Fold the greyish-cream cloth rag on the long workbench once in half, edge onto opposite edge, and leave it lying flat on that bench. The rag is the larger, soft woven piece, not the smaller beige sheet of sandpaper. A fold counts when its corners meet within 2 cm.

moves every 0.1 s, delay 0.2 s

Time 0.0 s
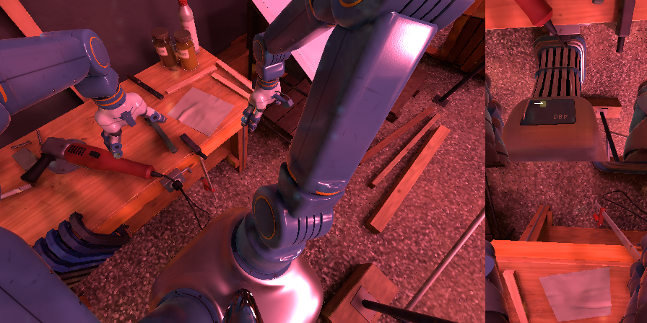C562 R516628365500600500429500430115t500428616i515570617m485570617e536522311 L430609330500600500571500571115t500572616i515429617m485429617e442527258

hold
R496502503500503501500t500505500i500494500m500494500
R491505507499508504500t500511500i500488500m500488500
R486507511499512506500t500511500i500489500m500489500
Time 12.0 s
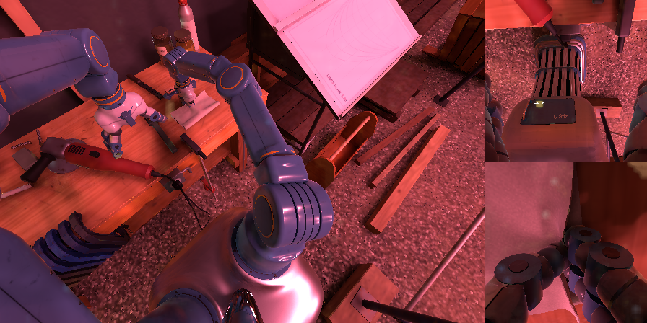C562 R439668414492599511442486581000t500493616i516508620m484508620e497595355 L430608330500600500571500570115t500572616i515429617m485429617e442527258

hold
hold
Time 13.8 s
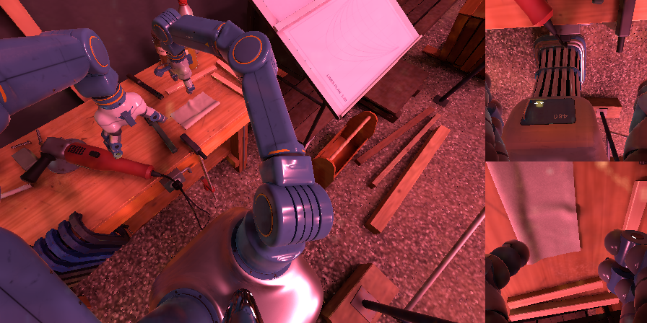C562 R444635410492599512442486581060t500458616i515540618m485540617e507574354 L430608330500600500571500570115t500572616i515429617m485429617e442527258

hold
hold
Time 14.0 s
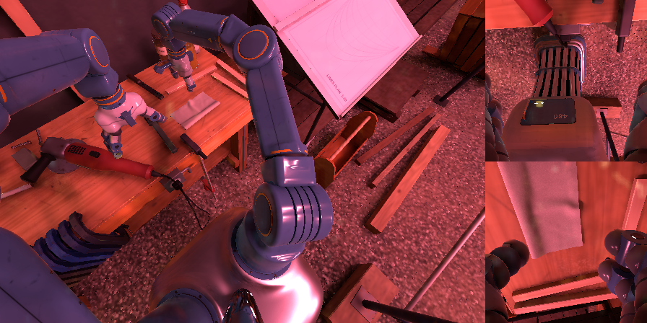C562 R444634409492599511442486581060t500458616i515540618m485540617e508573354 L430608330500600500571500570115t500572616i515429617m485429617e442527258

hold
hold
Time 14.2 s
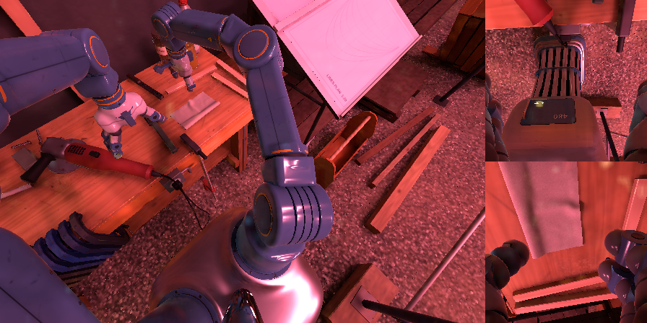C562 R444634409492599511442486581060t500458616i515540618m485540617e508573354 L431608330500600500571500570115t500572616i515429617m485429617e442527258

hold
hold
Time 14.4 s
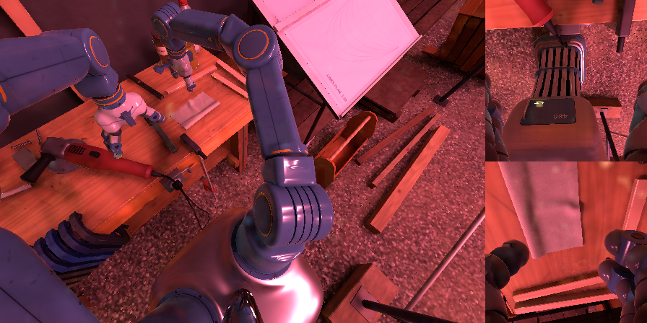C562 R444634409492599511442486581060t500458616i515540618m485540617e508573354 L430608330500600500571500570115t500572616i515429617m485429617e442527258

hold
hold
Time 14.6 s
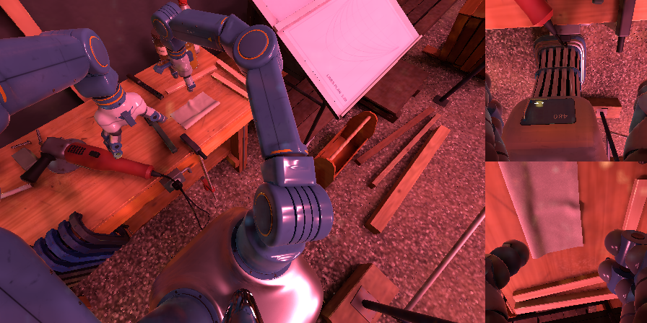C562 R444634409492599511442486581060t500458616i515540618m485540617e508573354 L431608330500600500571500570115t500572616i515429617m485429617e442527258

hold
hold
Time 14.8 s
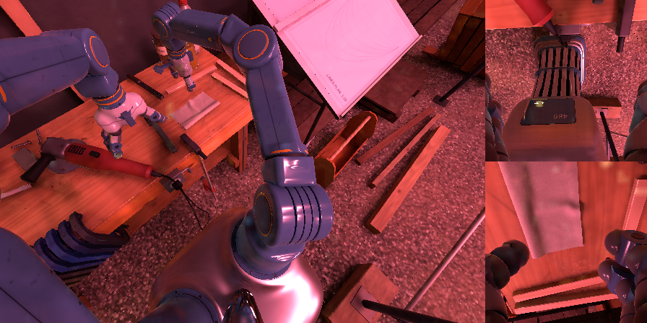C562 R444634409492599511442486581060t500458616i515540618m485540617e508573354 L430608330500600500571500570115t500572616i515429617m485429617e442527258

hold
hold
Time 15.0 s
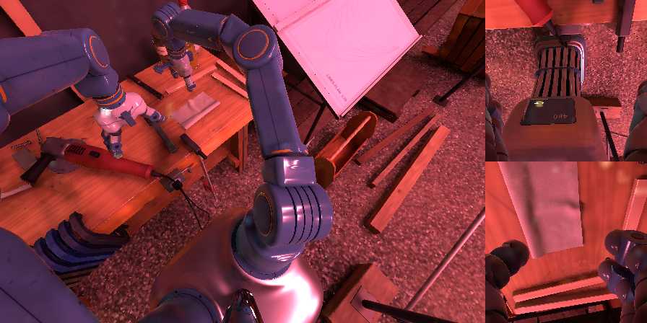C562 R444634409492599511442486581060t500458616i515540618m485540617e508573354 L430608330500600500571500570115t500572616i515429617m485429617e442527258

done
